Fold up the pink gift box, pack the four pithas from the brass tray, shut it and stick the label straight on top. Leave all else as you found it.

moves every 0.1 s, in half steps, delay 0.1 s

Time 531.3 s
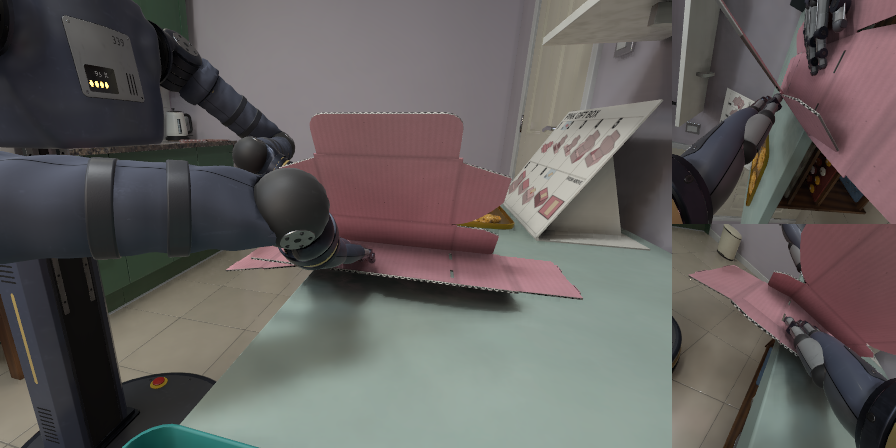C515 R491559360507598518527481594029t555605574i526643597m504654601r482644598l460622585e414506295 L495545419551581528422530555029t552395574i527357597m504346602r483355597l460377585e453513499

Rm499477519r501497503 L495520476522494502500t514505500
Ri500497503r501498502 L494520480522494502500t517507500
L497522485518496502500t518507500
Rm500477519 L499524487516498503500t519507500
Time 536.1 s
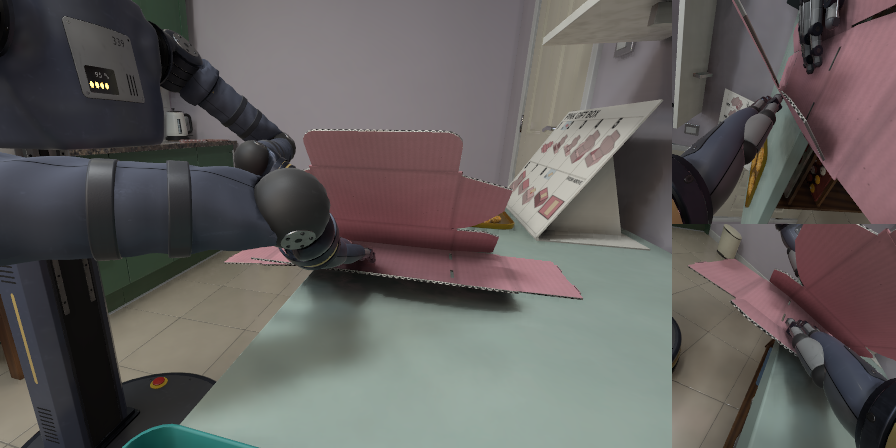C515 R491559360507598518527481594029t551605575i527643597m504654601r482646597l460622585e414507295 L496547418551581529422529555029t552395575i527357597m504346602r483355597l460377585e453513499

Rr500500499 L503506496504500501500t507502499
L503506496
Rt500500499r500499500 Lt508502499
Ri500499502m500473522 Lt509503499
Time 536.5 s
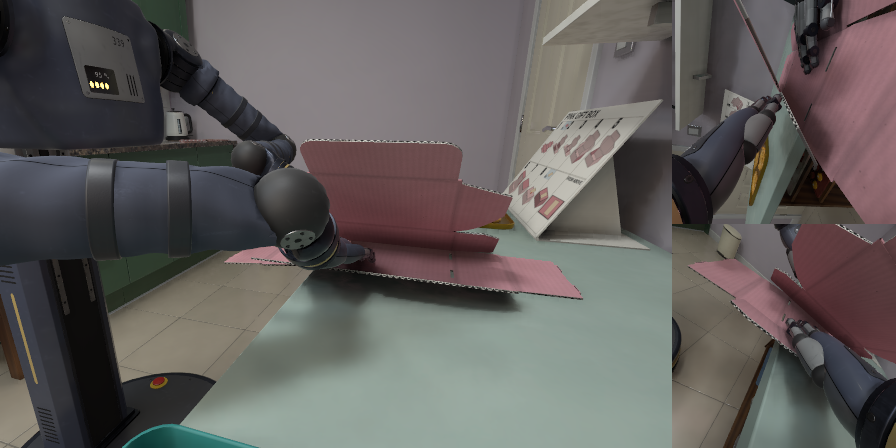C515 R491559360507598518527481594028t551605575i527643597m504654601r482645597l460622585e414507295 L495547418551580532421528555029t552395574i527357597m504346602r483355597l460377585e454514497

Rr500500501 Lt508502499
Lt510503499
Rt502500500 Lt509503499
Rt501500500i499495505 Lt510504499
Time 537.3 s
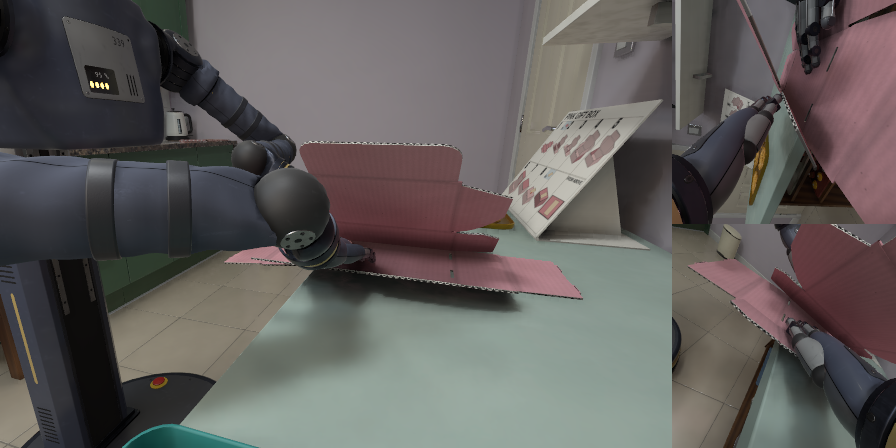C515 R491559360507598518527481594028t551605574i527643597m504654601r482645598l460622585e414507295 L496547418551580532421528555029t552395575i527357597m504346602r483355597l460377585e454514497

Rr500501499 Lt512504498
Ri500498502r500500499 Lt513505498
Rr500499500
Rt500500501i500498503r500499501
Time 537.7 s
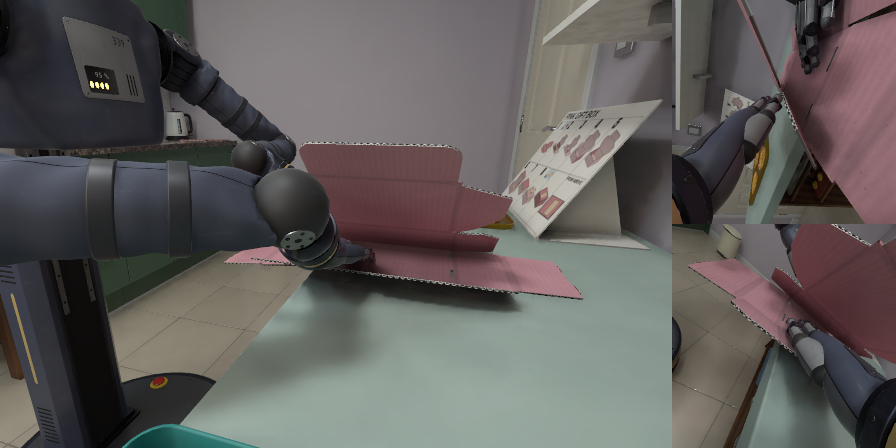C515 R491559360507598518527481594029t551605574i527643596m504654601r482646597l460622585e414507295 L496547418551580532421528555029t553395574i527357597m504346602r483355597l460377585e454514497

Lt513505499
Lt515505499
Ri500499502
Lt513505498
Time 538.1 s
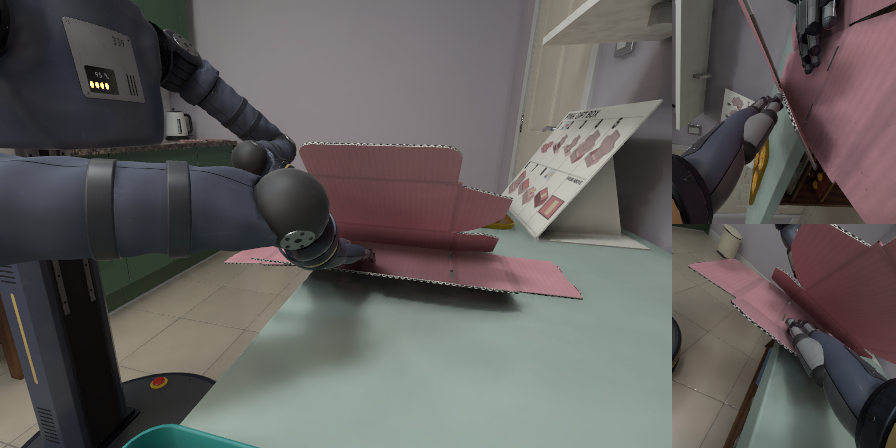C515 R491559360507598518527481594029t551605575i527643597m504654601r482645597l460622585e414507295 L496547418551580532421528554030t555396574i527357597m504346602r483355597l460377585e454514497

Lt511504498
Ri500496504 Lt510504498
Rt500500499 Lt511504499
hold
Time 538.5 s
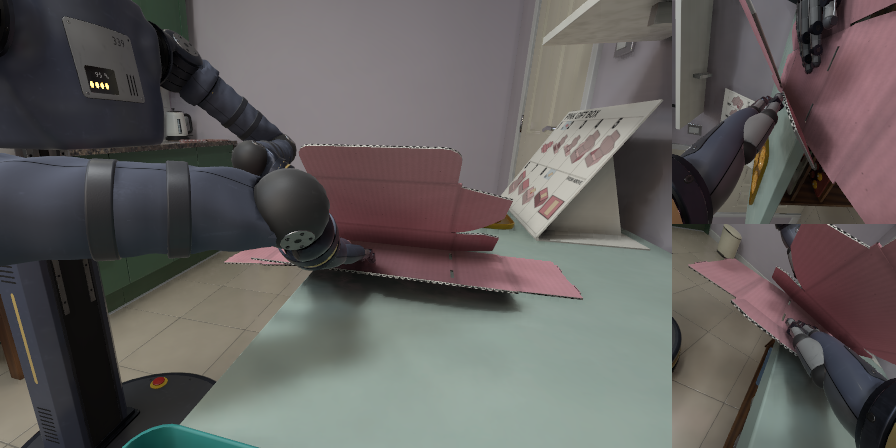C515 R491559360507598518527481594029t551605575i527644597m504654601r482645597l460622585e414507295 L496547418551580532421528554030t555396574i527357597m504346602r483355597l460377585e454514497

Ri500499501
hold
Lt509503499
Lt508502499
Lt507502499
Lt506501499
Ri500498502 Lt505501499
Rt500500501 Lt505501499
Rr501499501 Lt507503498
Lt508503498
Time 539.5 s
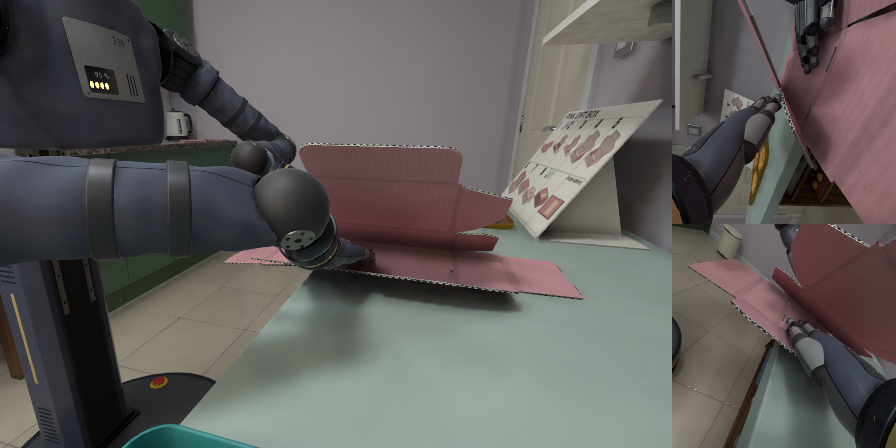C515 R491559360507598518527481594029t551605574i527644597m504654601r482645597l460622585e414507295 L495547418551580532421528555029t552395574i527357597m504346602r483355597l460377585e454514497

Lt507502499
Rr500499501
Lt505501500
Rt501500499m500472522 Lt503501500
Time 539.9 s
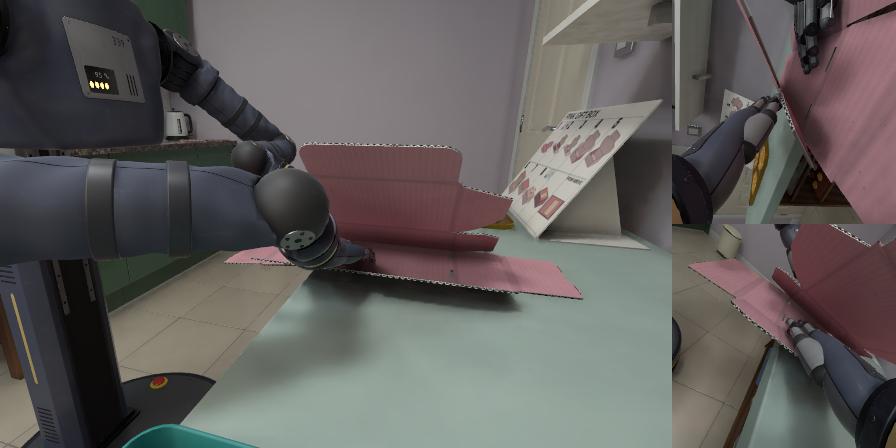C515 R491559360507598518527481594029t551605575i527644597m504654601r483645597l460622585e414507295 L495547418551580532421528555029t552395574i527357597m504346602r483355597l460377585e454514497

hold
Lt503501500
Lt503501500
Rt499500500i500498502 Lt502501500
Lt502500500
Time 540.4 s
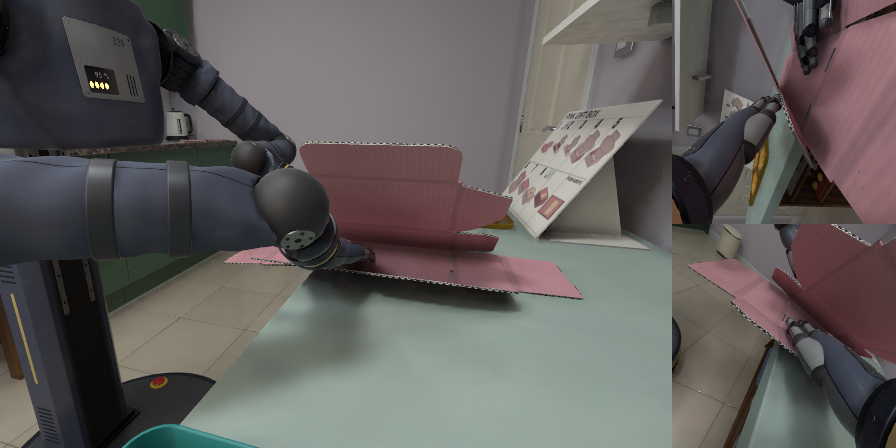C515 R491559360507598518527481594028t552605574i527643597m504654601r482645597l460622585e414507295 L495547417551580532421528555029t551395574i527357597m504346602r483355597l460377585e454514497

hold
hold
Rt500500501i500498503 Lt504502499
Lt506503499
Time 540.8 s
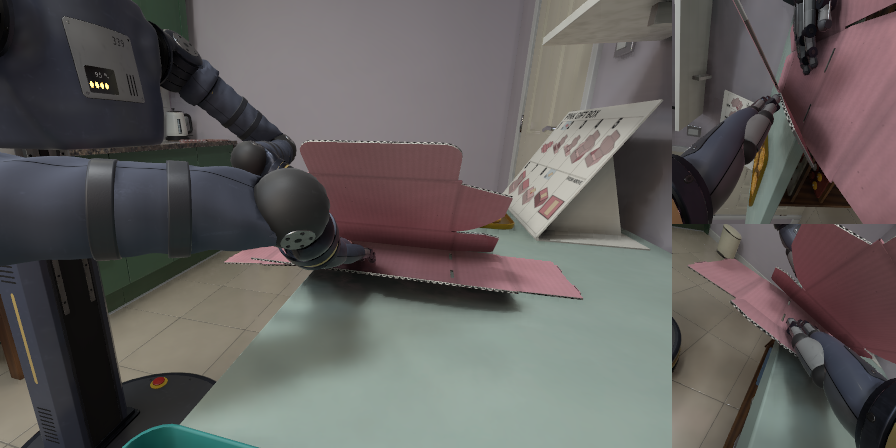C515 R491559360507598518527481594028t550605574i527643597m504654601r482645597l460622585e414507295 L495548417551580532422528555028t550394574i527357597m504346602r483355597l460377585e454514497

Ri500498502
Rt500499500m500473522r500500501 Lt506502500
Rt499500500 Lt508502501
Rt501500500 Lt504501501
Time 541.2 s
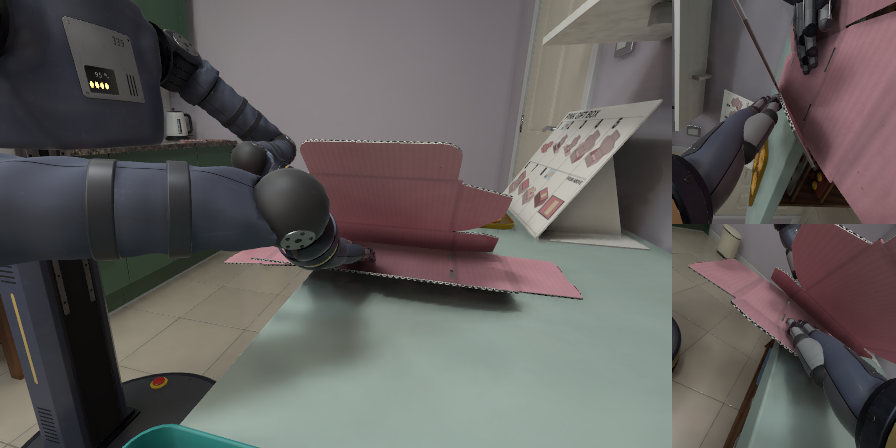C515 R491559360507598518527481594028t550605575i527643597m504654601r482645597l460622585e414507295 L495548417551580532421528555029t551395573i527357597m504346602r483355597l460377585e454514497

Rt501500500i500498503m499473522 Lt503501501
Lt502501500
Rt499500499 Lt501500500
Rt500500499i500498502
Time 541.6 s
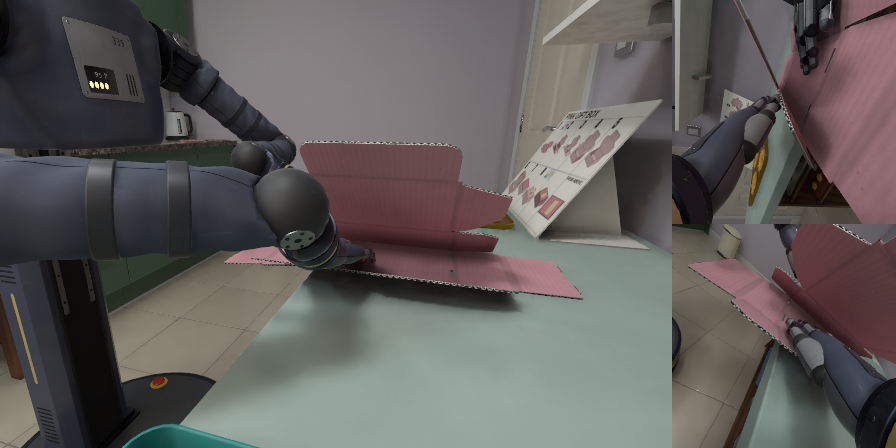C515 R491559360507598518527481594029t551605575i527644597m504654601r482645598l460622585e414507295 L495548417551580531421528555028t550394574i527357597m504346602r483355597l460377585e454514497

Rr500499500
Lt503502501
Rr500500499 Lt504502501
hold
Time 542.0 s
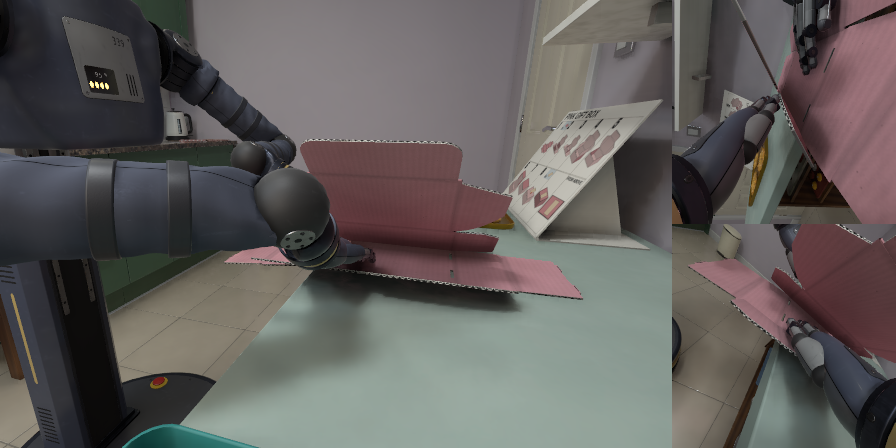C515 R491559360507598518527481594028t551605574i527643597m504654601r482644598l460622585e414507295 L495548417551580531422528555028t549394574i527357597m504346602r483355597l460377585e454514497

Lt506502500
Rt501500501r500501498
hold
Rt500500501r500501497 Lt505502500
Rt499500500r499501497 Lt504502500
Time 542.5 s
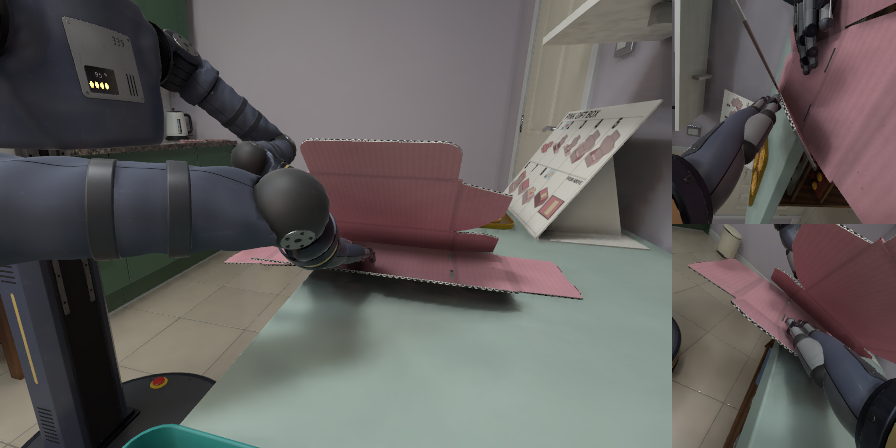C515 R491559360507598518527481594028t552605575i527643597m504654601r483644598l460622585e414507295 L495548417551580531421528555028t550395574i527357597m504346602r483355597l460377585e454514497

Rr499502496
Rr499502495 Lt505502501
Rt501500500r499503494 Lt504501501
Rr500504493 Lt505501501
Rr501500501 Lt501500501
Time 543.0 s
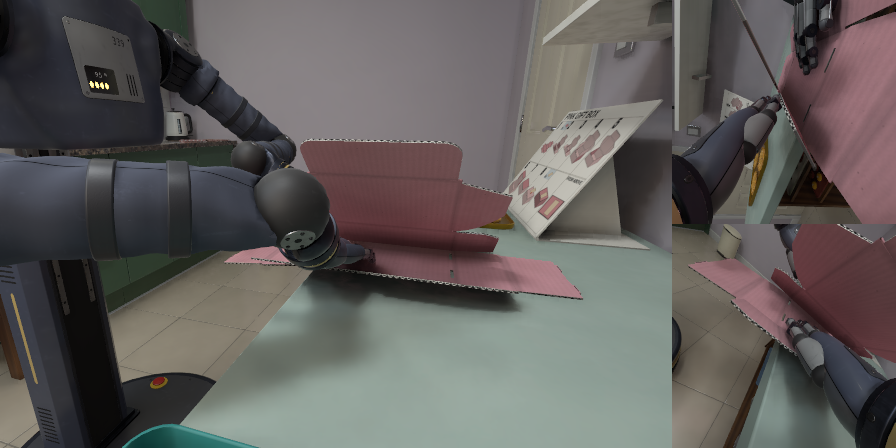C515 R491559360507598518527481594029t551605575i527644597m504654601r482647594l460622585e414507295 L495548417551580532421528555029t550395574i527357597m504346602r483355597l460377585e454514497

Rt499500500r501498504 Lt501500500
Rt500500499 Lt502501500
Rr500498503 Lt501501500
Rm500472523
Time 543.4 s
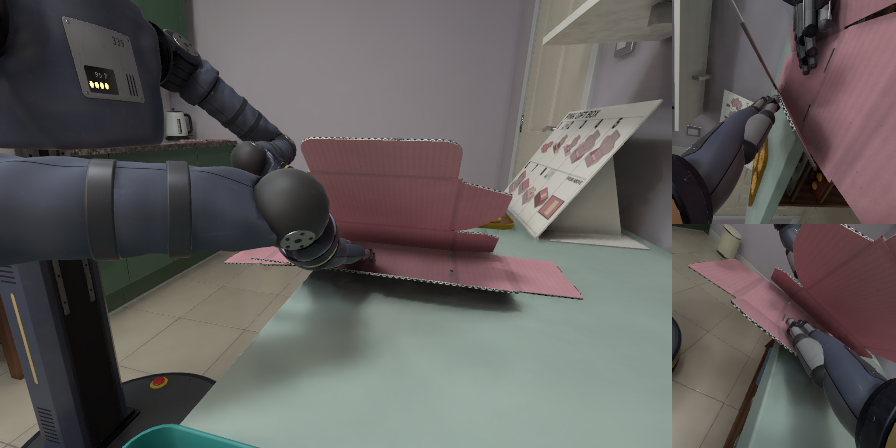C515 R491559360507598518527481594029t551605574i527644597m504654601r482646596l460622585e414507295 L495548417551580532422528555028t548394574i527357597m504346602r483355597l460377585e454514497

hold
Rt499500500 Lt501500500
Rr500501499
Rt499500501
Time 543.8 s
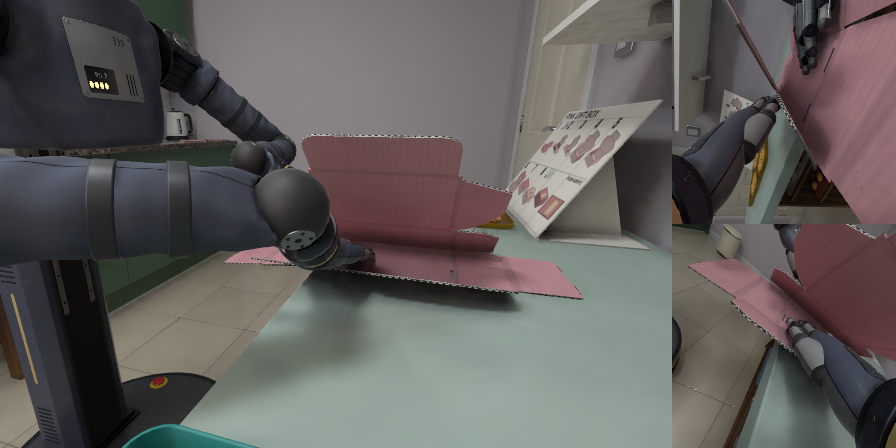C515 R491559360507598518527481594029t551605574i527644597m505654601r482646597l460622585e414507295 L495548417551580532422528555028t547394574i527357597m504346602r483355597l460377585e454514497

Rt500500501m499471523r500499500
Rr500500499
Rr500499500
Rm499470523r500500501
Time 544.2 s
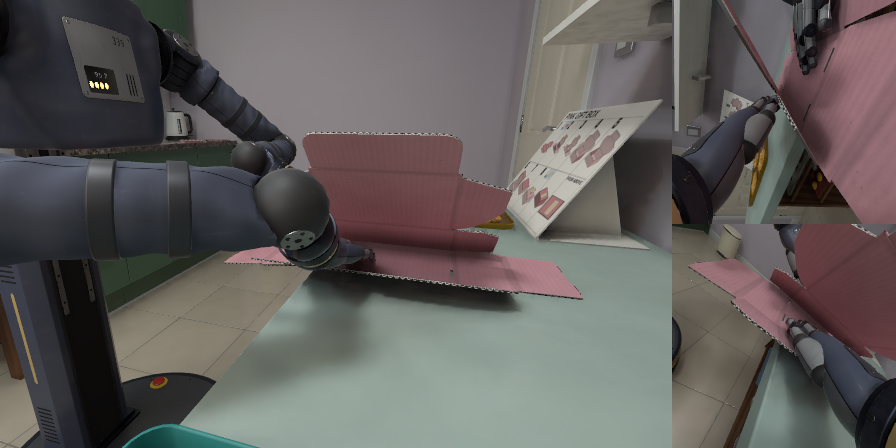C515 R491559360507598518527481594029t551605575i527644597m504654601r482646596l460622585e414507295 L495548417551580532422528555028t547394574i527357597m504346602r483355597l460377585e454514497

Rt501500500
Rr500499501
Rt499500500r500500499
Rt500500499r500500499 L504502501500500502500
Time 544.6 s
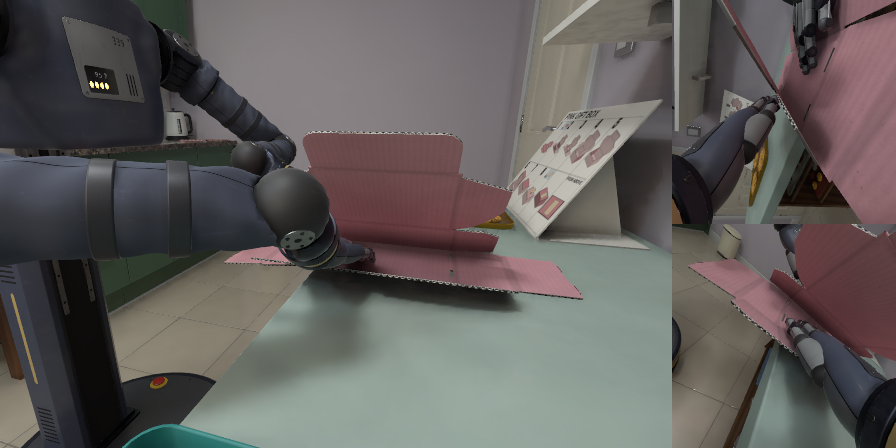C515 R491559360507598518527481594028t552605575i527643597m504654601r482645598l460622585e414507295 L495548417551580532422528555028t547394574i527357597m504346602r483355597l460377585e454514497

Rr499500500 L507502506494502501500
Rt500500499r500500501 L512502513487506501500
Rt499500500 L514502521479508502500
Rt498501501 L517502526475508501500
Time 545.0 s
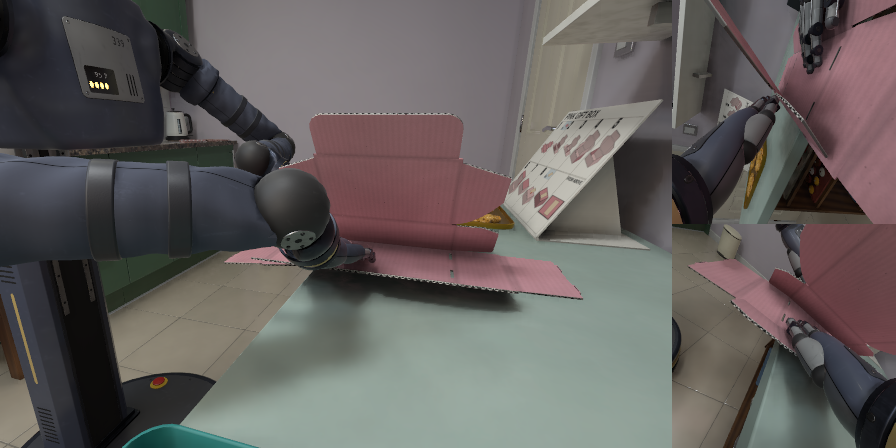C515 R491559360507598518527481594028t551605574i527643597m504654601r482646597l460622585e414507295 L496548419551583524423531556028t547394574i527357597m504346602r483355597l460377585e453513501

Rm500471523r500500499 L518506530473508501500
Rr500501498 L516512530473508501500
Rt499500500r500500499 L514516529473506503500t505501500
Rt503498500r500499501 L513520527475502503500t506501500
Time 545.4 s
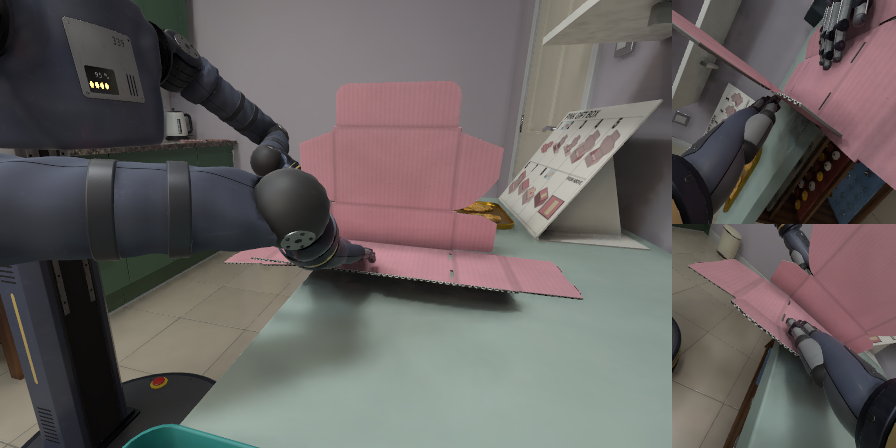C515 R491559360507598518527481594028t550606575i527643597m504654601r482646596l460622585e414507295 L499549425551586504426541553028t548394574i527357597m504346602r483355597l460377585e446507514

L513524527479498504500t506502500e478482528
L509526526483494505500t504501500
Rt502499500 L508526522485494505500
Rt502500500 L507524516487496503500
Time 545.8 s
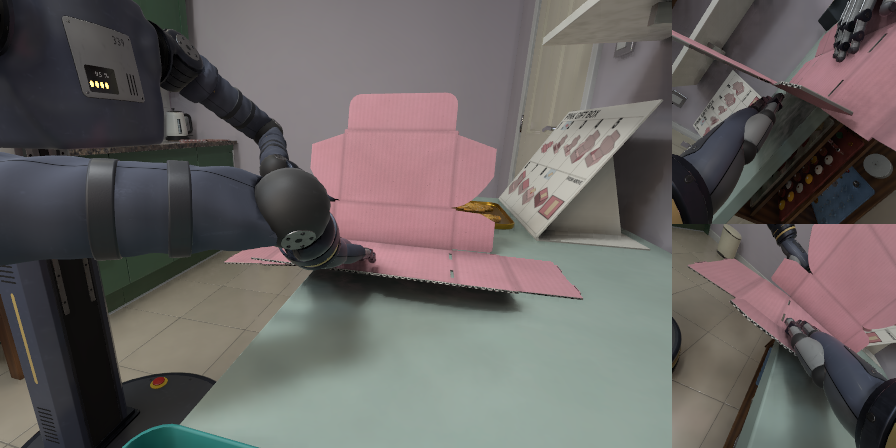C515 R491559360507598518527481594029t553604575i527643597m505654601r482645597l460622585e414507295 L501554430549587492423547544030t555396574i527357597m504346602r483355597l460377585e441503521

L506520509491496502500
L505514505493496503500
Rt497501499
L504504501500500500500
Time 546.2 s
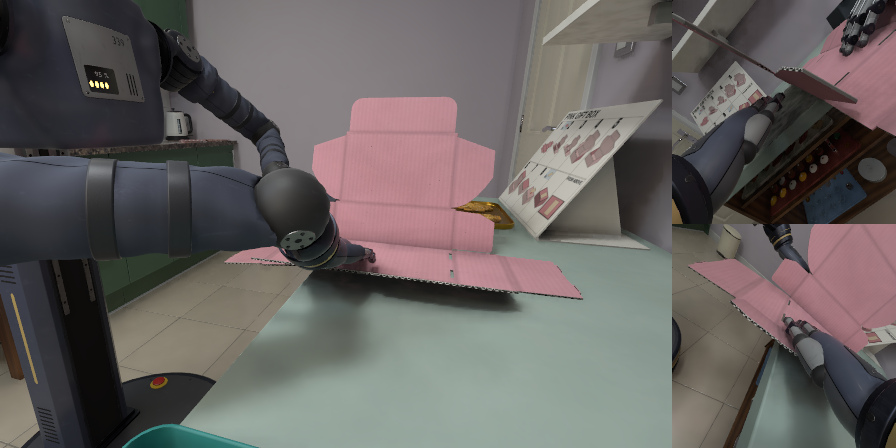C515 R491559360507598518527481594029t555604575i527643597m505654601r482645597l460622585e414507295 L501557432547587487421548539030t556396574i527357597m504346602r483355597l460377585e438503522

L504502501
Rt499500500
Rm499470523
hold
L506504499
L506506499
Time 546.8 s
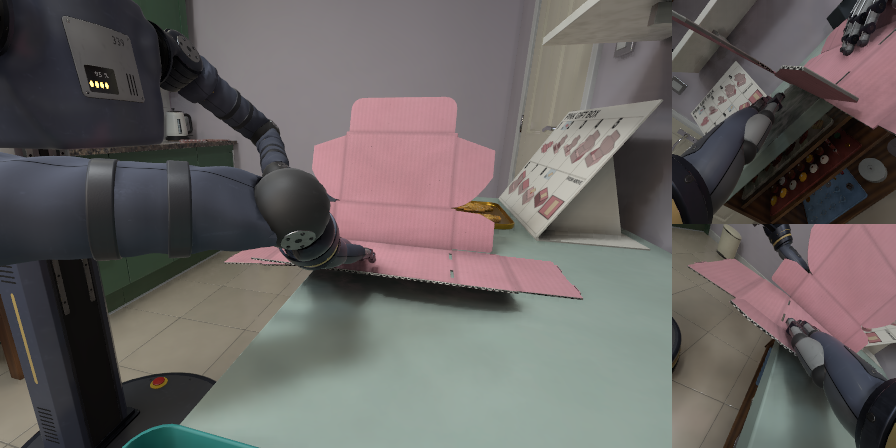C515 R491559360507598518527481594028t551605574i527643597m504654601r482645597l460622585e414507295 L501557432548587488422548539030t556396574i527357597m504346602r483355597l460377585e438503522

Ri499499502 L506504499
hold
hold
Ri500499501
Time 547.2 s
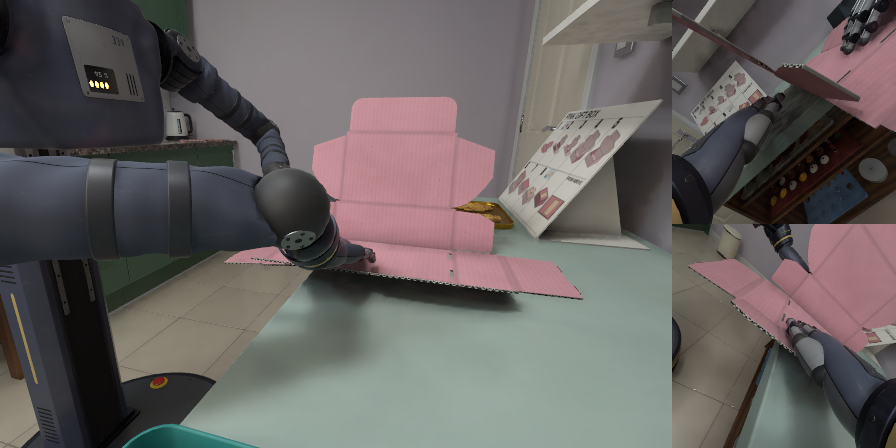C515 R491559360507598518527481594029t551605574i526644597m504654601r482645597l460622585e414507295 L502557432548587488422548539030t556396574i527357597m504346602r483355597l460377585e438503522

L502500498502500500500
L499494496504502501500
Ri500498501 L497486493506504499500
Rt500500501i500499500 L498478489511504498500
L498474481515504497500
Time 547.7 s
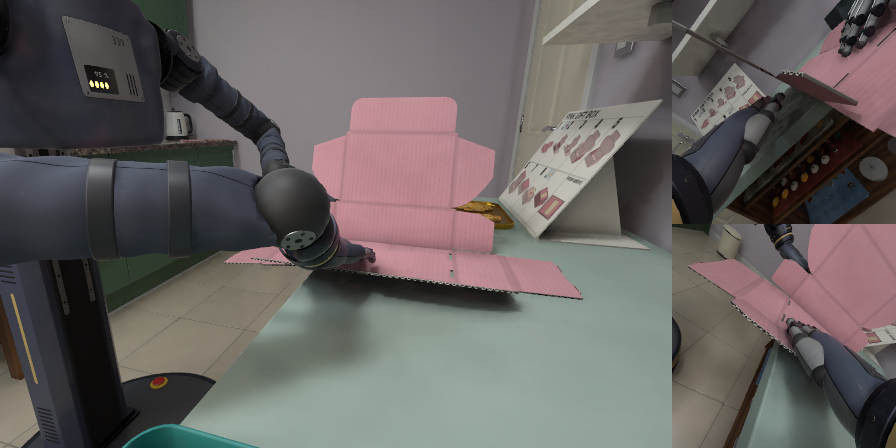C515 R491559360507598518527481594028t551605574i526643598m504654602r482645597l460622585e414507295 L501555431548587489423548542030t556396574i527357597m504346602r483355597l460377585e439503522

Ri500500499 L499476475517506497500
Ri500500499 L499480473517504497500
Ri500500498 L496482471519502496500t501500500
Ri501500498 L494486470523500499500e532516464
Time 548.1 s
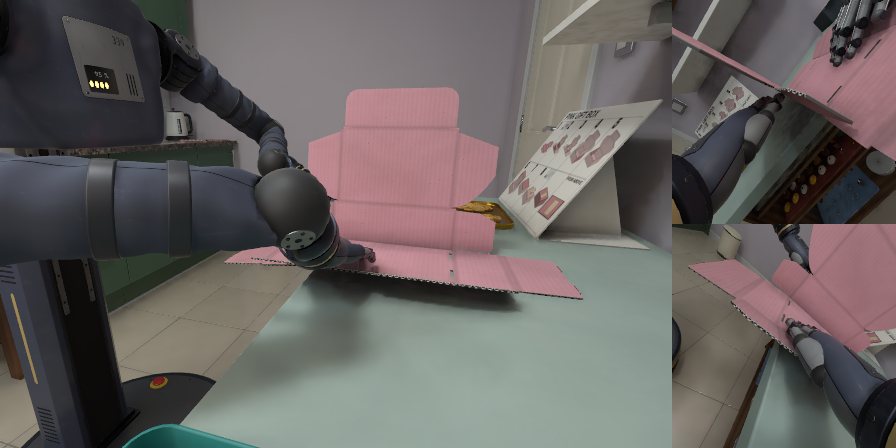C515 R491559360507598518527481594028t551605575i526643598m504653602r482645598l460622585e414507295 L500550427550587498425544549030t555396575i527357597m504346602r483355597l460377585e443504519

Rt500500499i501501497 L493490472525496499500
Ri501502496m500471522 L493494472525494499500t499499500
Ri501502495 L490500471524492501500t498499499
Ri501503494 L489502473525492499500t499500499
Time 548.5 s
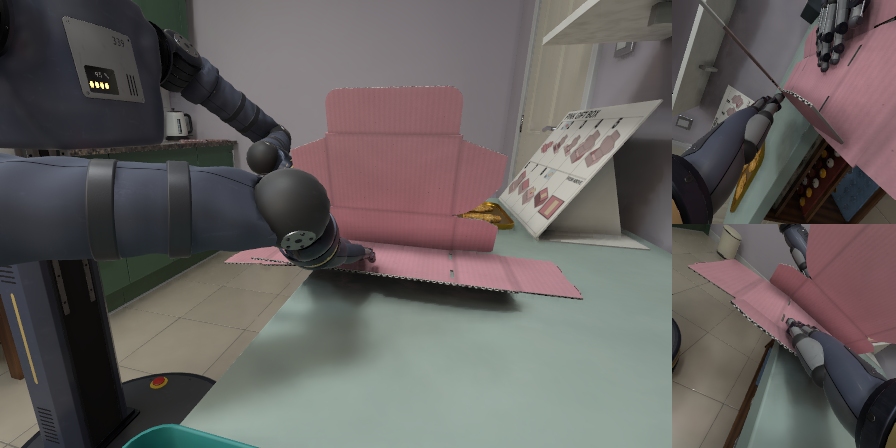C515 R491559360507598518527481594028t551605574i527643598m504654602r482645597l460622585e414507295 L498547422551585514425537555029t554396575i527357597m504346602r483355597l460377585e449508510

Ri501503494 L489504475525492499500t504502499
Ri500500501 L491506476522492501500t505502500
Ri499498504 L492510478520492500500t507502500e520516445
L495510485516494499500t508502500
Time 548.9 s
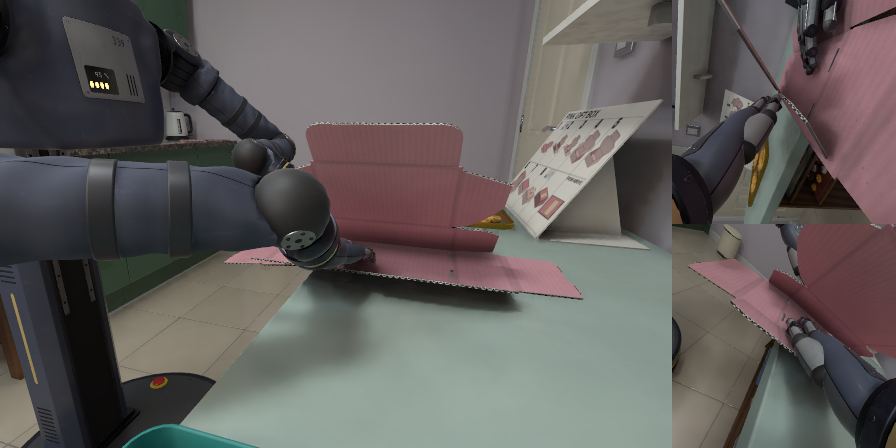C515 R491559360507598518527481594030t551605574i528647592m504654601r482645597l460622585e414507295 L495547418550580532421528555029t551395574i527357597m504346602r483355597l460377585e454514497

L498512489514496501500
Ri500499501 L500512490510498502500t512503499
Lt514504499
Rm500471522 Lt516505499
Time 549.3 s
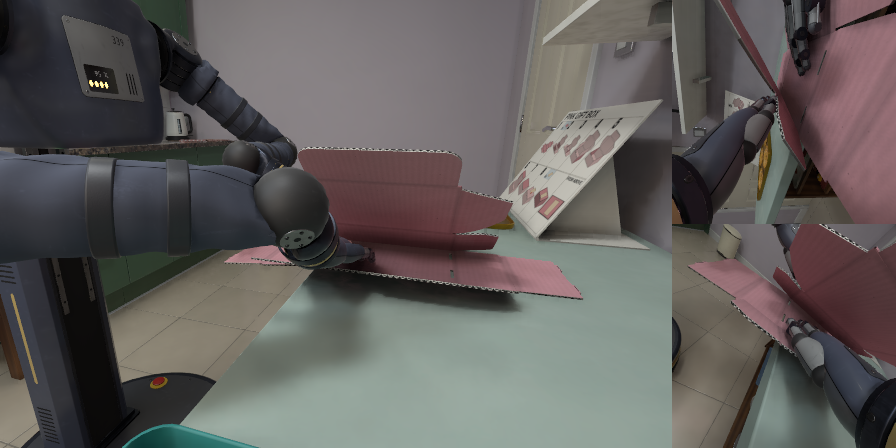C515 R491559360507598518527481594029t551605574i527644596m504654601r482645597l460622585e414506295 L493547416550577540420524554027t545393574i527357597m504346602r483355597l460377585e456516491

Lt515504499
Rt500500501m500472522 Lt516505499
Lt517506499
Lt519507499
Ri500499501 Lt520507498
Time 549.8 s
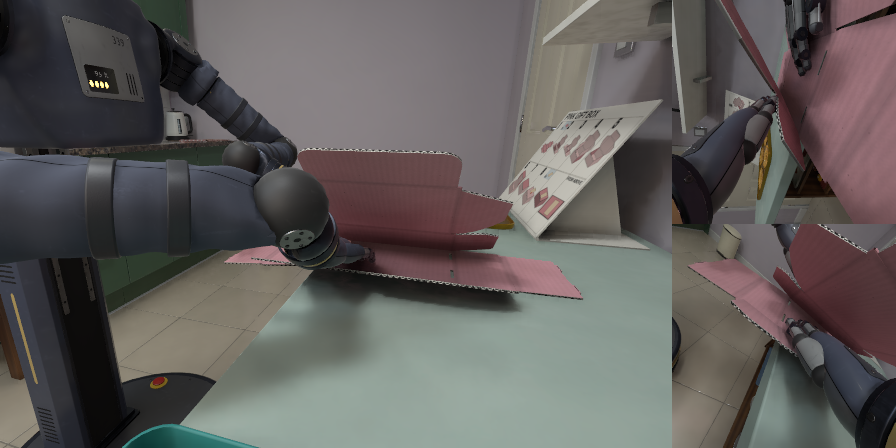C515 R491559360507598518527481594029t551605575i527644596m504654601r482645597l460622585e414507295 L493547416550577540419525554027t546393575i527357597m504346602r483355597l460377585e456516491

Lt522508498
Rt500500499m500473522 Lt523509498
Ri500499502
Lt525510498
